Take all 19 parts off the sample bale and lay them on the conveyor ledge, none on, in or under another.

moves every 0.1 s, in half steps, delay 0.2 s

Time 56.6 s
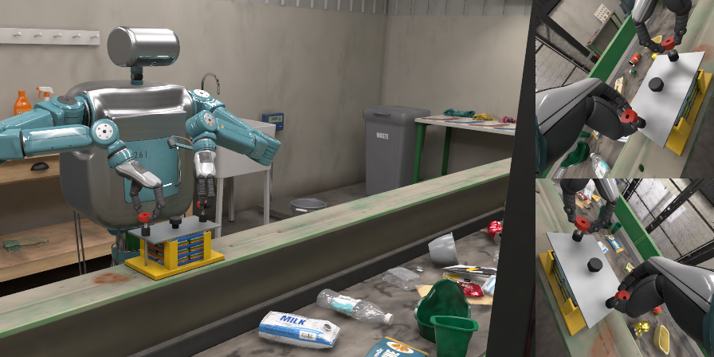C513 R429610610500600500595500469018t517531623i521561624m504566625e334568603 L460610641499600500469500595022t515473624i521435626m504437625e500585716

R486474451508520497500t499519493i500488496 L544474515497482506500
R481494432511530495500t498513496i500492498m500493497 L569492523495470511500
R481530432511538495500t498512496i500493498 L571532523495460511500
R483566446509542495500 L557570517495456509500
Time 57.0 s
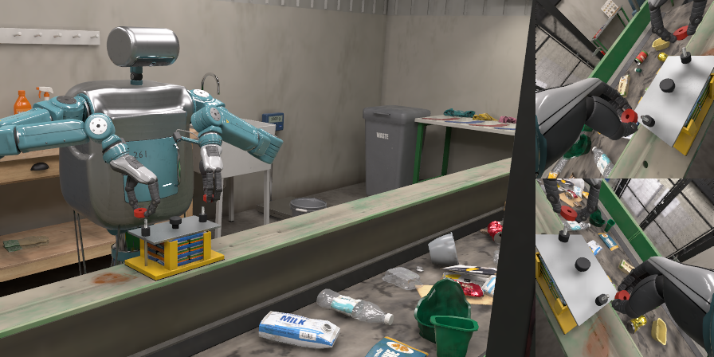C513 R426605601502600505590500457019t516529623i521561624m504566625e330566604 L468605644495600497457500590022t515473624i522435626m504437625e503585721

R488598471506540497500t500514496 L529602508497460504500
R495614493500536498500t501517495i500491497m501491497 L508616501498466502500e478554517
R505614505498524500500t501520494i499489496m501491496 L493612493500476500500
R509600509498512500500t501521493m501490496 L488596487500488498500
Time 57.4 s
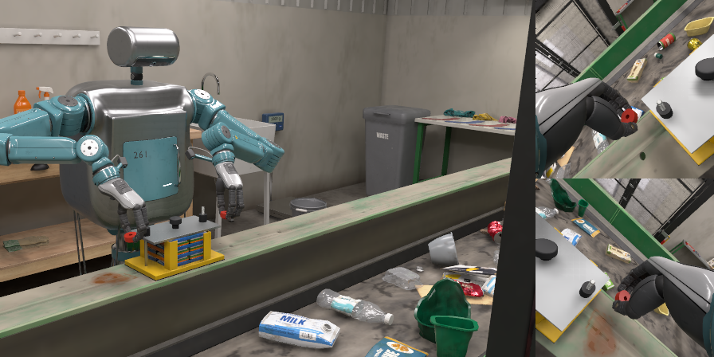C513 R424624594507599508574501433020t515528623i521561624m504566625e329571605 L476624646491599493433500574022t515473624i521435626m504437625e501595728

R509576509t502523493i499488496m500488496 L489574489
R509554509 L491552493
R507532505 L496530497
R502516502 L498516498
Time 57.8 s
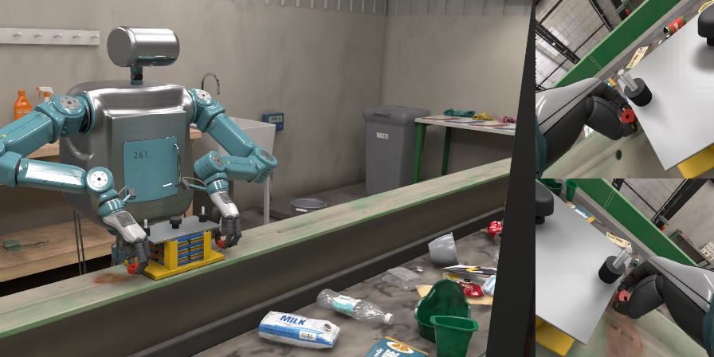C513 R426641596507599507571500429019t515529624i521560624m503566625e333579605 L474642643493599492429500571022t515473624i522435626m504437625e496602728

Rt501516495i499492497m501490496
R500502500t501515496i499493498 L500502500
hold
hold
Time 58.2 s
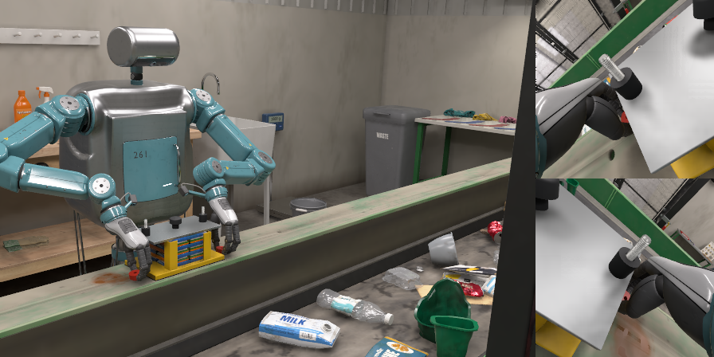C513 R426642596507599507571500429019t515529624i521561624m503566625e333580605 L473643643492599492429500571022t515473624i522435626m504437625e496603728

hold
R500500500t500508498i500496499m501496499 L500498500t502487497i499510497m500504499
R502498502t500501500i500501500m500500501 L500496500t500501500i500501500m500501500
Rt500499500m500501500 Li500499500m500499500
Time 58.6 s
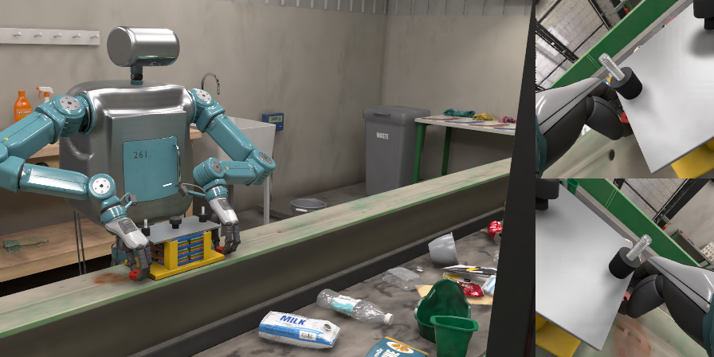C513 R426643596507600507571500429020t515528624i521561625m504566625e333580605 L474643643492599492429500571022t515473624i521435626m504437625e496603728

R502496502t500499500i500502500m500501500 L500496500t500501500i500498500m500498500
R502494500t500498500i500502500m500502499 L500496500t500501500i500497500m500497500
R502490500t500498500i500503500m500503500 L500492500t500502500i500497500m500497500
R500476500t500491499i500511500m500509499 L500476500t500507500i500492500m500491500
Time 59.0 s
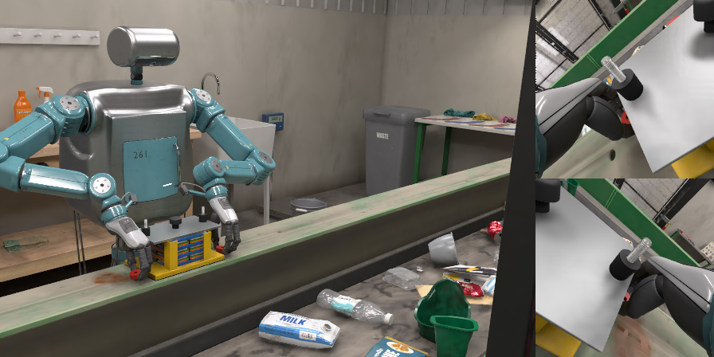C513 R427642596507599507571500429025t515526624i521563625m504568625e333580605 L474642643493599492429500571028t514476624i522432626m503434625e496603728

R498456498500498500500t500487500i500516500m500513500 L500456500t501512500i500488500m500486500e511478491
R497432494502490500500t500489500m500509500 L502430502500510500500t501510500i500490499e521464491
R497410494500480500500t500494500 L503410506500520500500e530456496
R494392497500472500500 L503396508502530500500t500502500m501497500e532448496
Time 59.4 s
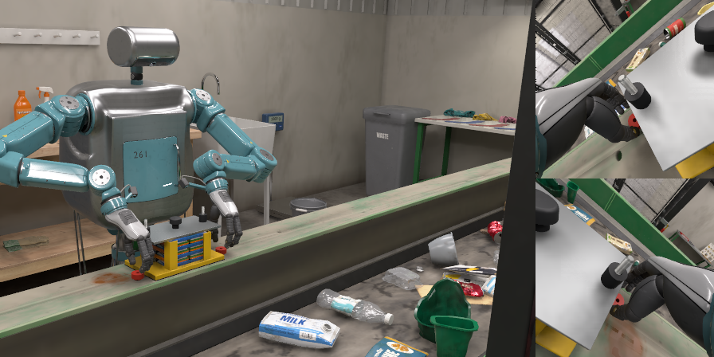C513 R426633595507599508573500432048t515515624i521577625m504579625e332576605 L474633643492599492431501573048t515485625i522421626m503422625e498599727

R493388505498464502500 L495394505504536498500e527444491
R502414528493458505500 L473418495505542493500e513450478
R510454551489458505500 L452456488507542489500
R516498561489466505500 L444498485507534489500
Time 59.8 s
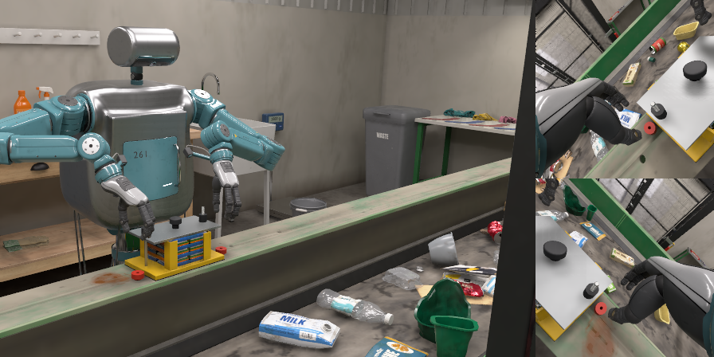C513 R426611599503600505589500455051t515513624i521580625m503580625e329568604 L470612644494600496455501589053t515487625i522420625m504420625e504588725

R515528557492476503500 L446526485505524491500
R511538541496488502500 L460536489501514496500
R507534523 L475532493
R503520510 L490520497
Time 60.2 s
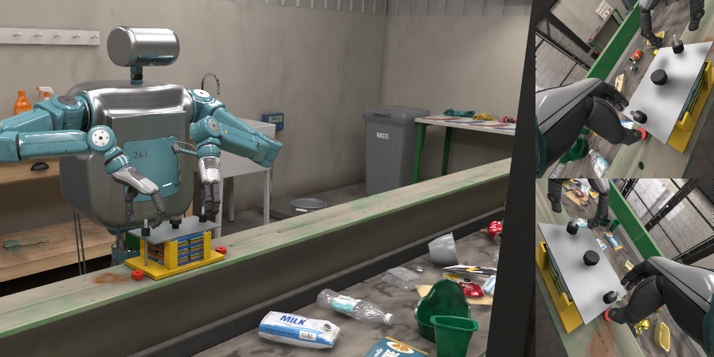C513 R428615608500600500595500469051t515513624i521580625m503580625e333570603 L461616642499600500469500595053t515487625i522420625m504420625e500588719

L496508499
hold
hold
hold
R500502498500498500500t500506500i500496500m501495500 Lt500494500i499505500m500505500
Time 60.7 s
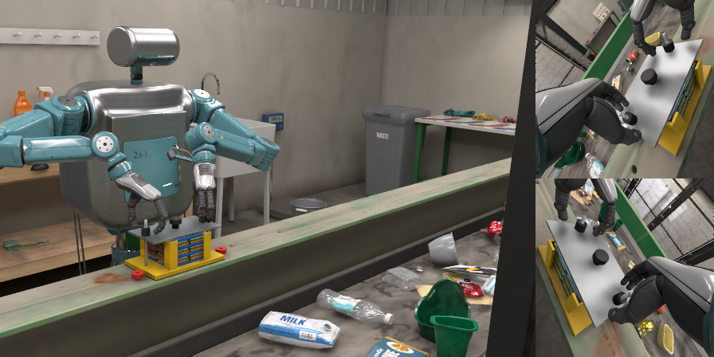C513 R429617610500600500595500469051t515513624i521580625m503580625e334571603 L460618641499600500469500595053t515487625i522420625m504420625e499590719

R500504498
Ri500496500 L500500498m500505500
Rt500504500i500496500m500495500 Lt500495500i500504500m500505500
Rt500503500i500496500m500495500 Lt500496500i500504500m500505500
Rt500503500i500496500 Lt500496500i500504500m500505500
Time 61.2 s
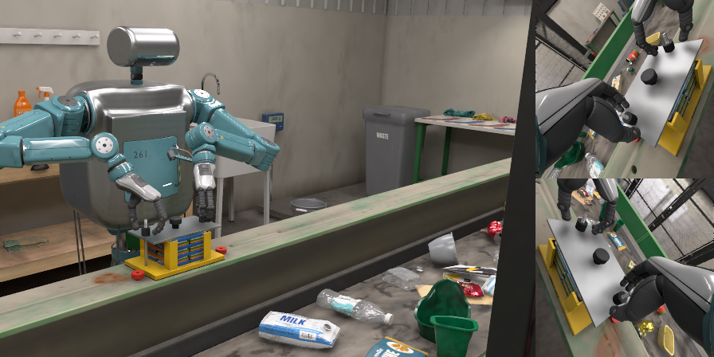C513 R429618609500600500595500470042t515519624i521576625m504575625e333571603 L460618641499600500469500595042t515482625i521424625m504425625e499590718

Rt500503500i500496500m500495500 Lt500496500i500504500m500505500
Rt500503500i500496500m500495500 Lt500495500i500504500m500505500
Rt500503500i500496500 Lt500495500i500504500m500505500
Rt500503500i500497500m500495500 Lt500495500i500504500m500505500
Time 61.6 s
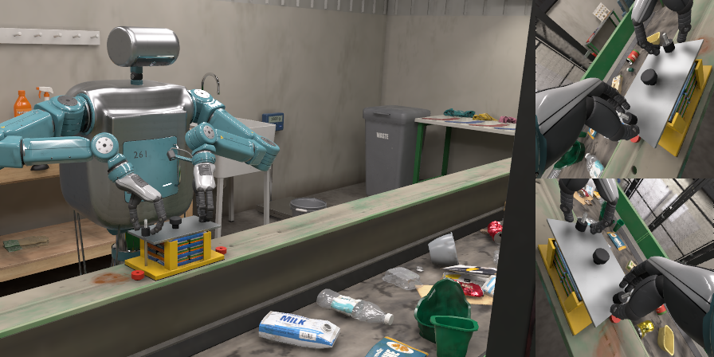C513 R429618609500600500595500470033t515522624i521571625m504569625e333571603 L460618641499600500469500595032t515477625i521429625m504431625e499589718

Rt500503500i500496500m500495500 Lt500495500i500504500m500505500
Rt500504500m500495500 Lt500495500i500504500m500505500
Rt500504500i500496500m500495500 Lt500495500i500504500m500505500
Rt500504500i500496500m500495500 Lt500495500i500504500m500505500
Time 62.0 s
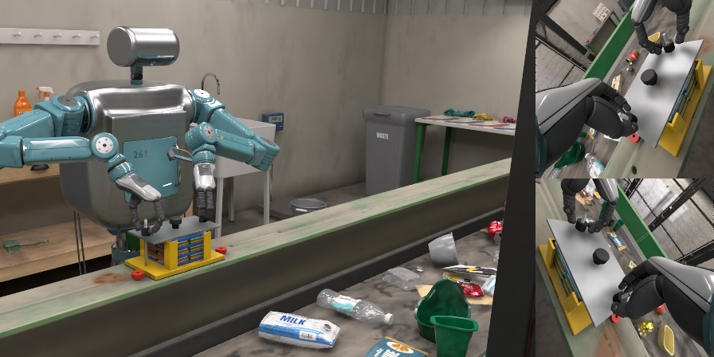C513 R429618609500600500595500470025t515525624i521566625m504563625e333571603 L460618641499600500469500595021t515471625i521434625m504437625e499589718

Rt500504500m499500500 Lt500500499i500504500m500500499
Rt500504500i500496500 Li500504500
Rt500499500i500496500m500501499 Lt500497499i501500500m500502499
Lt501486497i500505498m500506499
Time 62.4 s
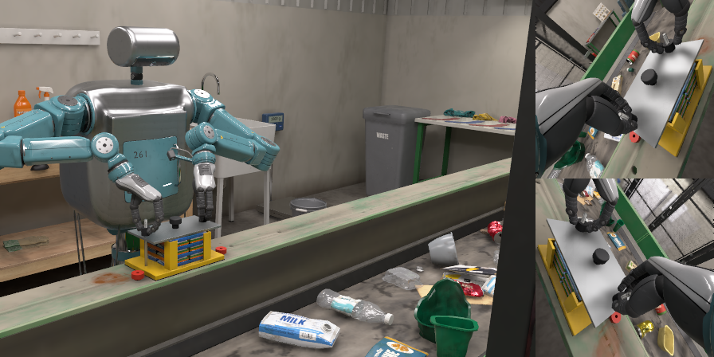C513 R429618609500600500595500470017t515529624i521562625m504561626e333571603 L460618641499600500469500595017t516470625i521438625m504439626e499589718

Ri500496500 Lt502478494i500509497m500508498
Rt500508498i500498499m500498499 Lt501482495i499509497
Rt501516496i500493497m500495498 Lt501481494i499510497m500508497
Rt501517495i500493496
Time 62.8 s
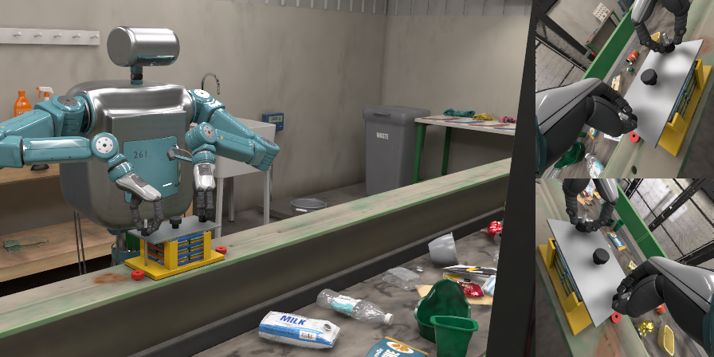C513 R429618609500600500595500470016t515529624i521558625m504562625e333571603 L460618641499600500469500595013t516467624i521439625m504440626e499589718

Rt501512497i500494498
R500492498t501514496i499492497m501494498 L502492500
R500478500t501515495i499491497m501493497 L502478500
R500464500t501516495i499490497 L500462500
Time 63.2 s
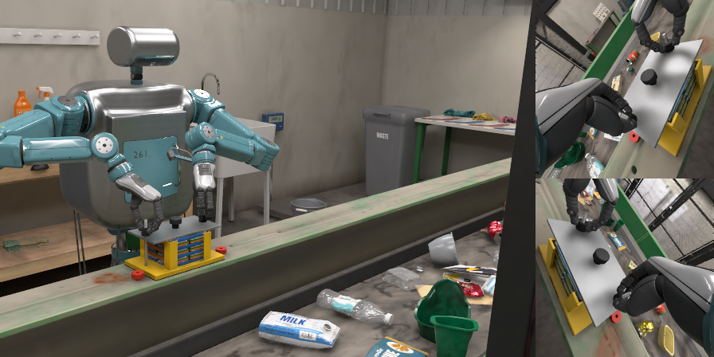C513 R429617609500600500595500470012t516532624i521558624m504561625e333571603 L460618641499600500469500595013t516467625i521440625m503440626e499589718

R500454500i499490496m500492497 L500452500t501479492i499511496m501508496
R494450499500502500500t501517494 L503450506500496500500t500482493i500510496
R485452496502508500500t501518494i499490496 L506452515500492502500t500480493
R463466491508516497500i499489496 L511466539497484506500t500482494e516488516
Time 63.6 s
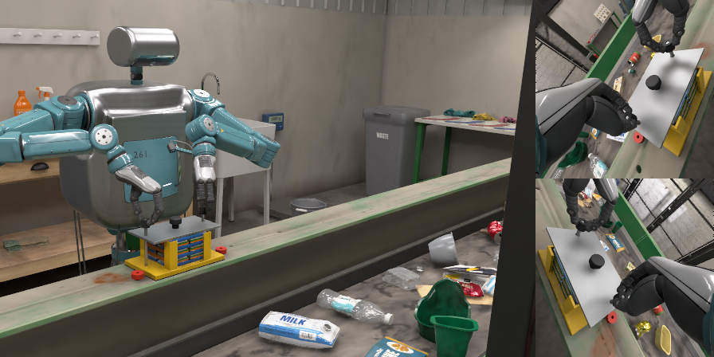C513 R428610609500600500595500469012t516532624i521557624m504561625e333568603 L460610641499600499469500595012t516467624i521439625m504440626e499585716

R435484484511526495500t501519494 L518486564495472511500
R429520481511536495500t501519493m501492497 L517522570495464511500t501481493m501509496
R441558481510540497500t501520493 L513562557495460509500t501478492i498511496m501510496
R464594486508540497500i500488495 L510596535497460506500t501476491i498513495m501510495
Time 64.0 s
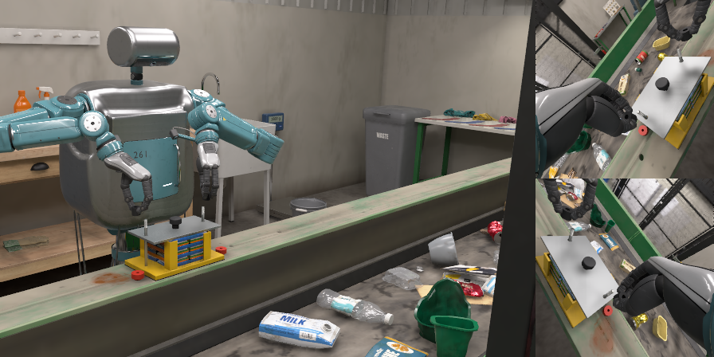C513 R419604607503600505590499456011t516533624i520558624m504561625e321564608 L463605651494600496455501589012t516467624i522440625m504440625e503587723

R485616492502536500500m500491496 L506612515501464504500t501482494i499509497m500508496
R500614502500526500500t501522492i500487495m500490496 L498610502502474500500e476552515
R509600509500516500500e529538488 L491598493500484500500e477540509
R513580510i499487495 L489578489500492500500t501480493i499511496m501509496
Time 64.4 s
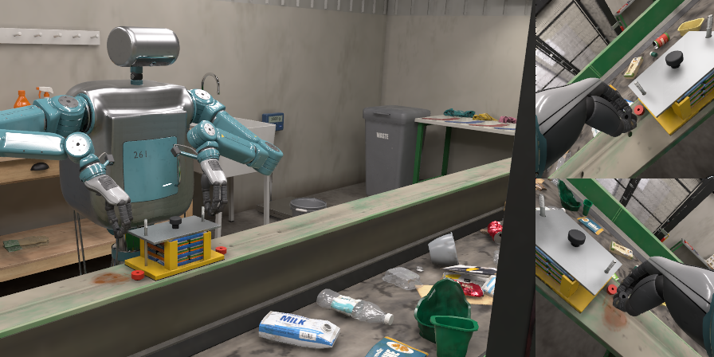C513 R413625605507599508574500433011t516533624i521557624m504561625e319568610 L464625657492599493433500574012t516467624i521440625m504440625e500599730

R513560510t501521491m501487494 L491560491t501477492i499513496m501510496
R507542507t501520492m501485493 L493540495t502475490i499514494m501511495
R502522504 L496522499t501482494i499509497m501508497
L498510500m501509496
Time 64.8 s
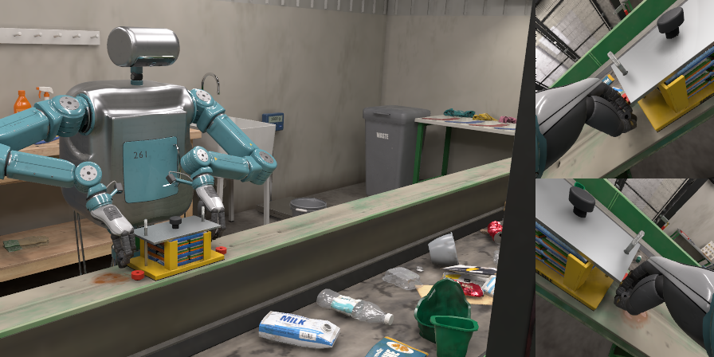C513 R415641607507599508571501430005t516536623i522552623m503562626e324574608 L462641655492599492429500570012t516466624i522440625m504440625e496605731

hold
Ri499494498 Lt500483494
hold
hold
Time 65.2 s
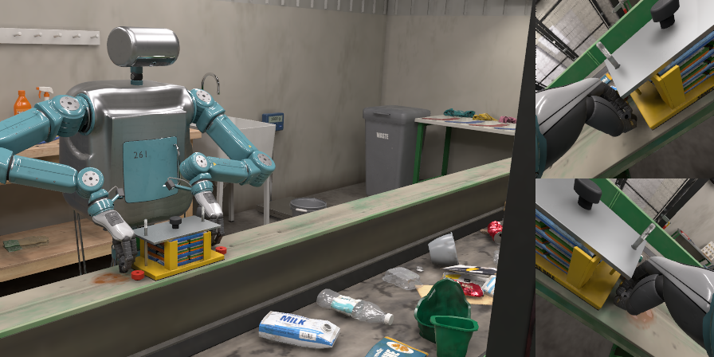C513 R415642607507599508571500430006t516536623i521552623m502562626e324575608 L462642655492599492429500570012t516467624i521440625m504440625e496605731

R498502500500500500500t500515495i499495498m502489495 Lt500488496i499507497m501506497
Rt500504499i500499499m501497499 L500498500t500496499i500502499m500502499
R498498500t500499500i500501500m500501500 L500496498t500501500i500499500m500499500
R500496500t500499500i500502500 L500496498t500501500i500498500m500499500
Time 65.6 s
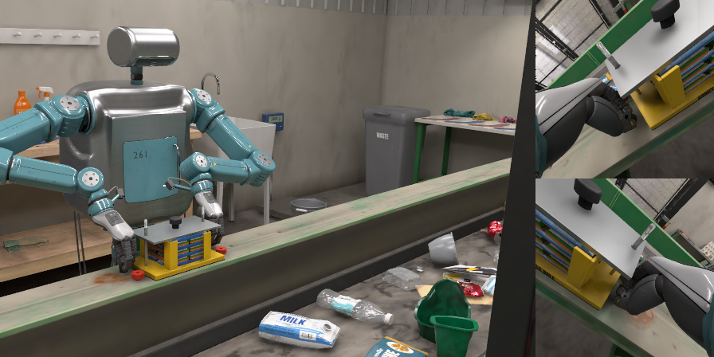C513 R415642607508599507571500430006t516535623i521552623m503562626e324575608 L462642655492599492429500570013t516467624i521440625m504440625e496605731

R500494498t500498500i500502500m500501500 L500496498t500501500i500498500m500498500
R500492498t500498500i500503500m500502500 L500492500t500502500i500497500m500498500
R500476500t500494500i500509501m500505499 L500476500t500506500i500493501m500493500
R498460498t500488500i500517502m501511499 L500456500500502500500t500512500i500487501m500487500
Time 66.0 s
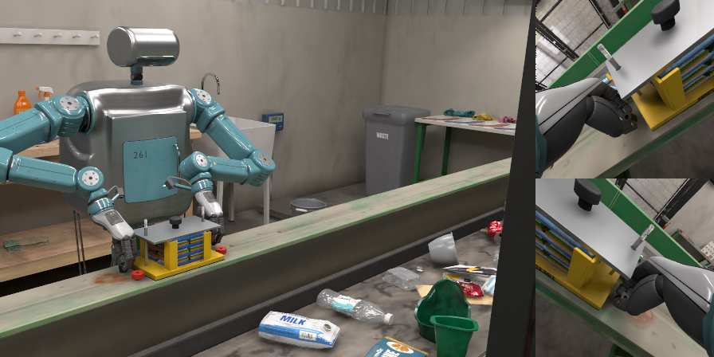C513 R415641607507599508571500430011t515533624i521554623m502565626e324574608 L462641655492599492429500570017t516469625i522437625m504438625e496605731

R490446483498500502500t500483501i500521502m501514500 L502434502500512500500t500515500i500484501m500484500e519466490
R479440464495500505500i500517501m501511500 L504414503500524500500i500490500m500489500e529454492
R465436444491500507500m501505500 L507396505500532500500e536444495
R454434427489500509500 L506388503500540500500e536438495
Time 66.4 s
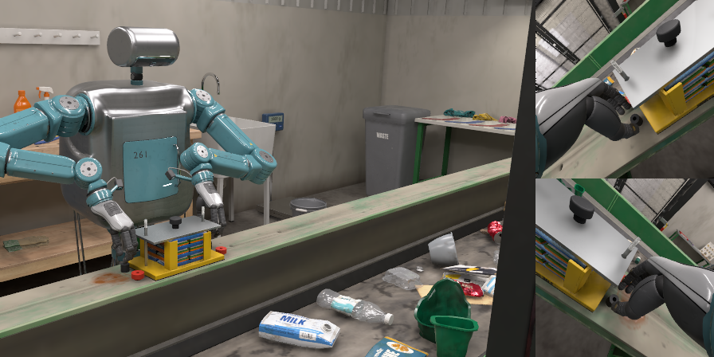C513 R414632605506600506571500430039t515520624i522572625m503576626e321569609 L462630655492599492433500574043t516481625i522423626m504424626e500599729

R452434419489500509500 L497400490500550498500
R452440421489500509500 L487424475502556498500
R459448431489500507500 L477458461502560498500
R466458442491500507500 L471484449501560496500
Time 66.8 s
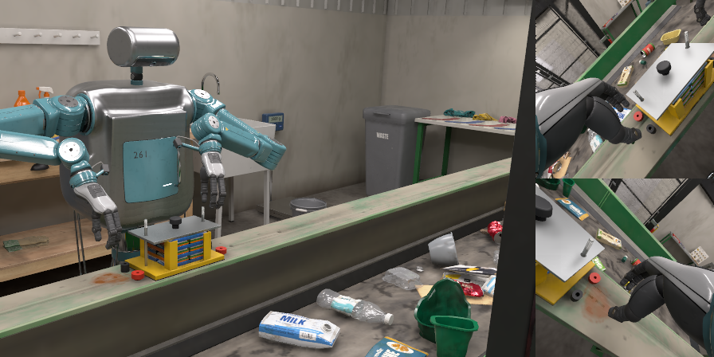C513 R404618590500600499571499430049t515515625i522579625m504579625e313561613 L462609654491599495460501592050t515486625i522421626m504421626e505587727

R477470459495500505500 L469498445501560496500
R487478473496502502500 L467502446499560496500
R494490487 L467502448498562496500
R499496496498500502500 L467504448497562494500
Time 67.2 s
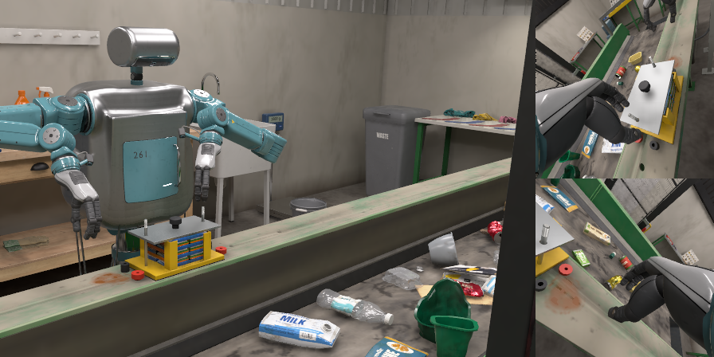C513 R397610578496600493571498430049t515515625i522579625m504579625e310559615 L456605643493600501508500600050t515486625i522421626m504421626e503583720

R500500500 L467504446497560494500
L467504446498560496500
L470514451496556497500
L475528461496548497500
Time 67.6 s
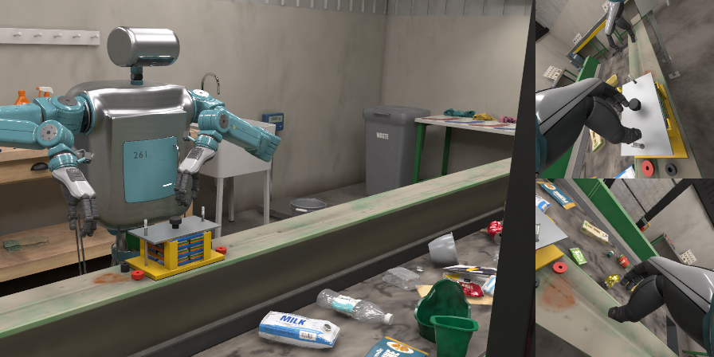C513 R397609577495600493571498430049t515515625i522579625m504579625e311559615 L450606633497600502546500589050t515486625i522421626m504421626e496580710

L483544474498532496500
L490552487498516498500
L498550496
L502538500
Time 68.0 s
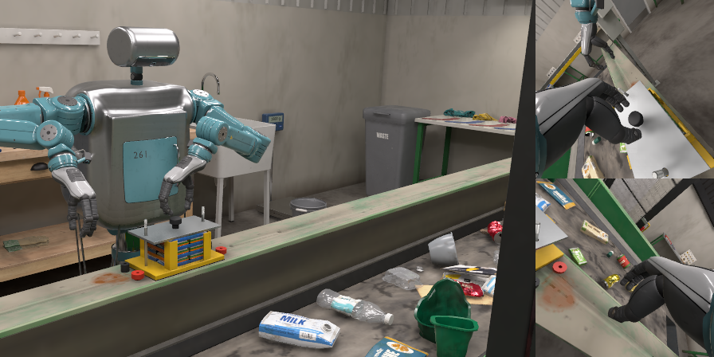C513 R397609577495600493571498430049t515515625i522579625m504579625e311559615 L445613626499600501570500571050t515486625i522421626m504421626e490582704

L502522500
hold
hold
hold
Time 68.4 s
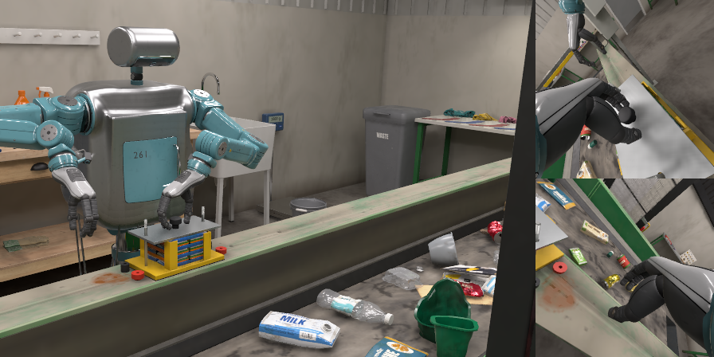C513 R397609578495600493571498430049t515515625i522579625m504579625e311559615 L445619625499600500571500571050t515486625i522421626m504421626e489585705

L500500502t500492500i500506500m500506500
L501498504t500487500i500512500m500512500
Lt500486500i500513500m500513500
Lt500488500i500513500m500513500
L500500500t500489500i499501500m500512500
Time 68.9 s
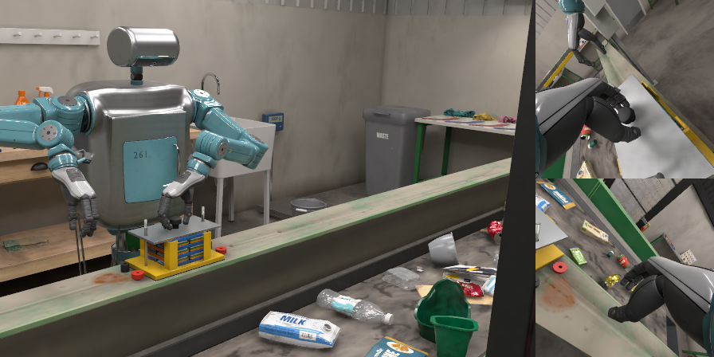C513 R397609578495600493571498430049t515515625i522579625m504579625e311559615 L445619626499600500571500571034t516477625i522429626m504428626e490585706

Lt500498499i499504499m500501499
Lt500493497i499507497m501500498
Lt501490495i499511496m501500497
L500498500i500510497m501502498
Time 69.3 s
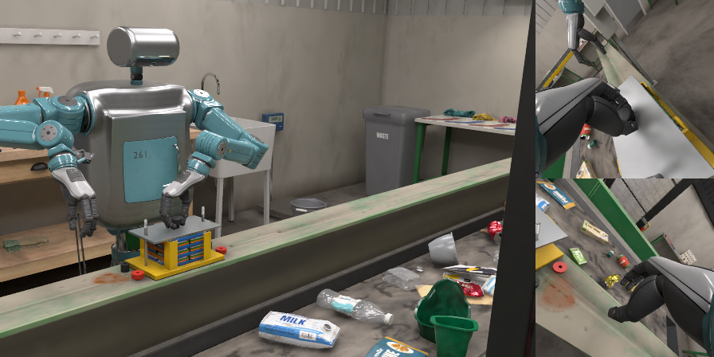C513 R397609578495600493571498430049t515515625i522579625m504579625e311559615 L445619626499600500571500571023t516471625i521432626m503435626e490585706

Lt501488497i500511498m500505499
Lt501488497m500505499
hold
Lt501487497i499511497m500502499
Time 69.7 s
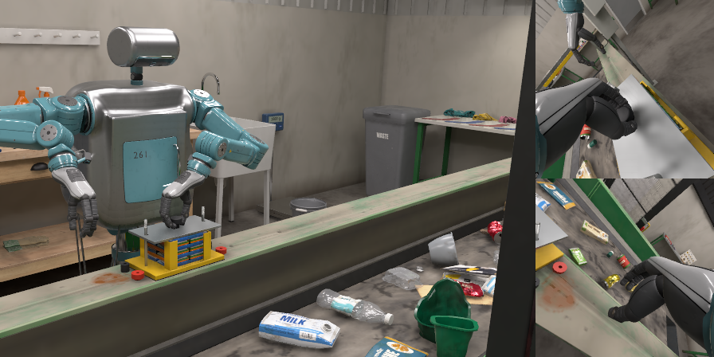C513 R397609577495600493571498430049t515515625i522579625m504579625e311559615 L445619626499600500570500571019t516470624i522435626m504437625e490585706

hold
Lt501486496
hold
Li499512496
L500494500
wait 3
L500492500
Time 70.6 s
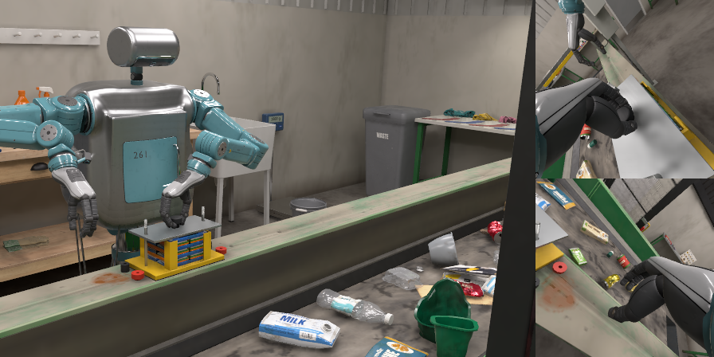C513 R397609577495600493571498430049t515515625i522579625m504579625e311559615 L445619626499600500570500571019t516470624i522435625m504437625e490585706

L498486502
L498480500
L500476500
L500468498
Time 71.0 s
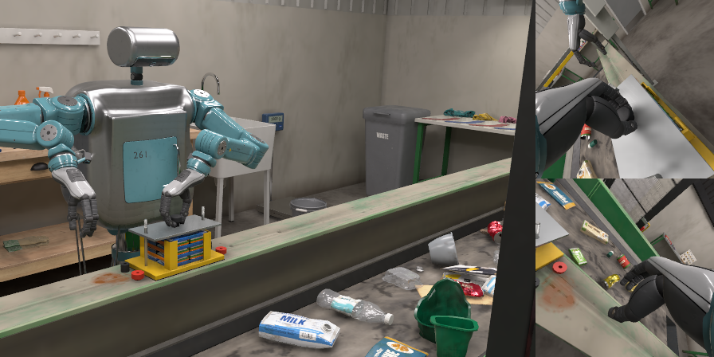C513 R397609577495600493571498430049t515515625i522579625m504579625e311559615 L445617626499600500570500571019t515470624i522435625m504437625e490584705

L500466500
L500466500
L500468500
L498468500
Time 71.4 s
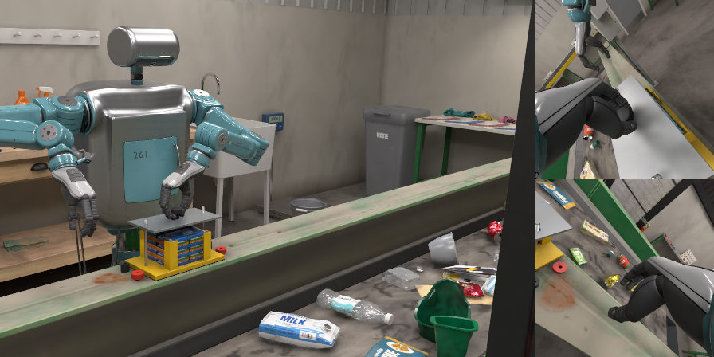C513 R397609577495600493571498430049t515515625i522579625m504579625e311559615 L445612626499600500570500571019t515470624i522435625m504437625e490581704

L500466500
L500464500
L500468500e503476496
L500480500
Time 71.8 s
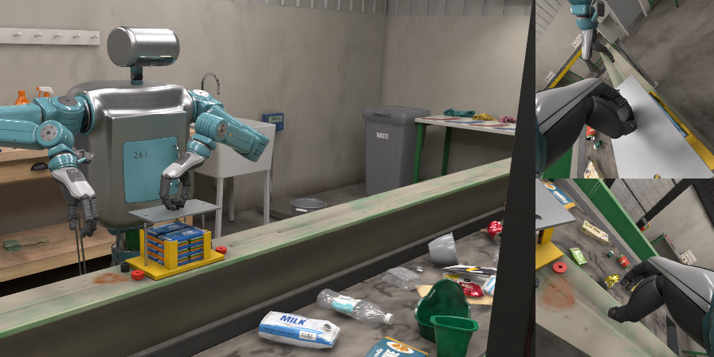C513 R397609577495600493571498430049t515515625i522579625m504579625e311559615 L445604626499600500571500571019t515470624i522435625m504437625e490578703

hold
hold
hold
hold
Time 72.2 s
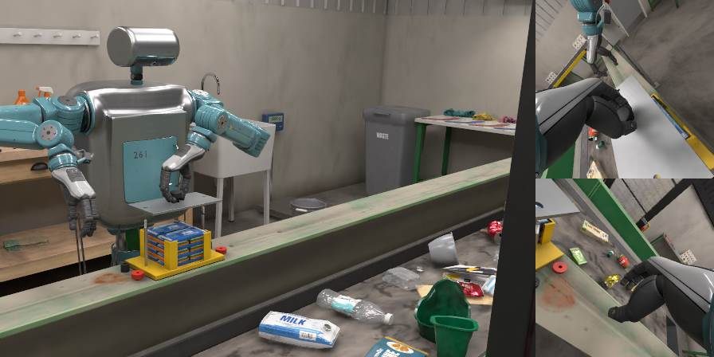C513 R397609577495600493571498430049t515515625i522579625m504579625e311559615 L445602626499600500571500571019t515470624i522435625m504437625e491576703

hold
L500500500
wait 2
L498498502t503486496i499511497m500503499
hold
L500498500
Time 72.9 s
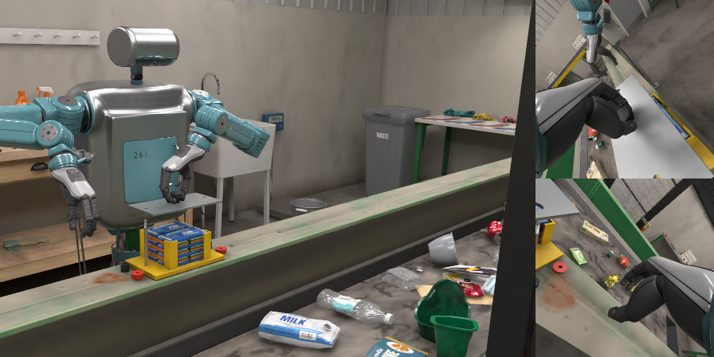C513 R397609577495600493571498430049t515515625i522579625m504579625e311559615 L445602626499600500571500571019t515470624i522435625m504437625e491576703

L507496507500496500500
L521494524500488500500
L538492542500478500500
L549490556500468500500
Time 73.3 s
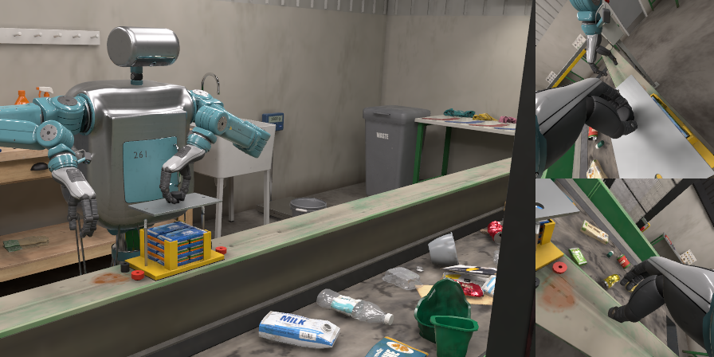C513 R397609577495600493571498430049t515515625i522579625m504579625e311559615 L446602627500600500569500572019t516470624i522435625m504437625e493577705

L563486569500460500500
L577486579500452500500
L588490590502446502500
L593496597502442502500
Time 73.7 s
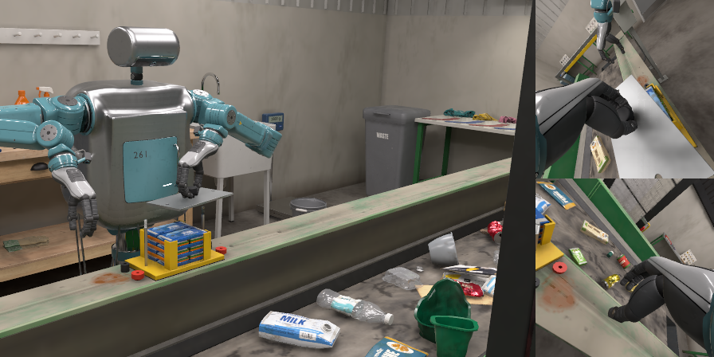C513 R397609577495600493571498430049t515515625i522579625m504579625e311559615 L457600639500600499549501587019t516470624i522435625m504437625e505579720

L595502601502442500500
L593512599502442500500
L595518595502442500500e523498622
L594520593502442500500e513492621
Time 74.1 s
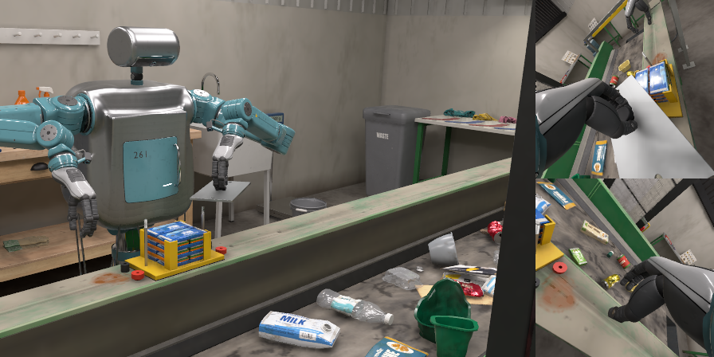C513 R397609577495600493571498430049t515515625i522579625m504579625e311559615 L477601659499600499509501600018t516470624i522435625m504437625e514580745

L595518595502442500500
L595520595502442500500
L595522595500442500500
L593522595500442500500
